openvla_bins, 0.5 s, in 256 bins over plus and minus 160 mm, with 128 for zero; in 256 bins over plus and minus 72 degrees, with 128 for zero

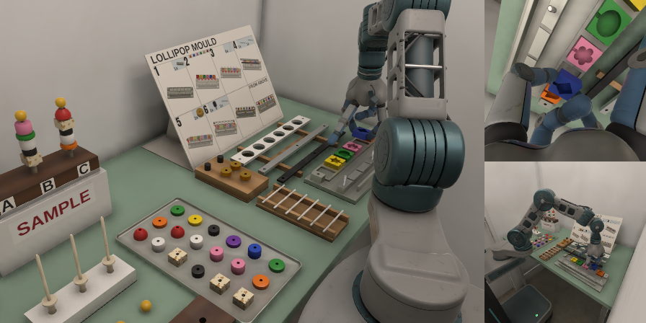R 330 -87 1177, 5 83 56, -64 -41 65, 36, tips 0 -28 158, 129 0 133, 0 27 159, 23 0 99. Base. Camera 1434, 4 -85 -52

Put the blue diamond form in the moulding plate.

127 132 130 128 126 129 34 128 128 128 128 128 128 128 128 128 128 128 128 128 128 128
